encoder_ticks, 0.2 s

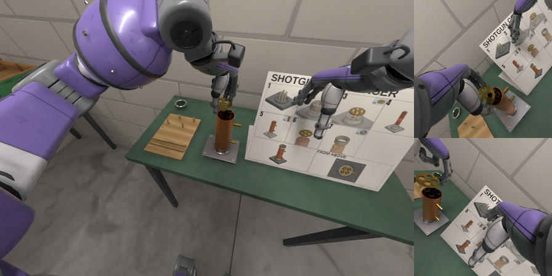R joints 126 55 -80 125 -108 80 -124, 487 -132 232, 0 0 -100, 97 26 0, 96, tips 15 -12 123, 21 106 124, 4 106 125, -13 107 122. L joints 107 40 -59 123 61 -95 54, 491 76 224, 1 0 -100, -95 30 -1, 50, tips 15 -14 125, 24 -78 125, 6 -78 125, -10 -41 62. Torso joints 394. Head 17 50. Camera 172 22 450, 62 19 -76, 29 -96 0
3486,2671,1141,3466,823,2956,638,96,15,-12,123,21,106,124,4,106,125,-13,107,122,3262,2504,1381,3444,2747,967,2666,50,15,-14,125,24,-78,125,6,-78,125,-10,-41,62,394,2243,2613

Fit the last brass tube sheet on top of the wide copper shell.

3485,2672,1140,3467,823,2955,639,96,15,-12,123,21,106,124,4,106,125,-13,107,122,3248,2493,1349,3443,2716,991,2678,34,15,-17,125,24,-77,125,6,-76,125,-10,-41,62,395,2243,2613
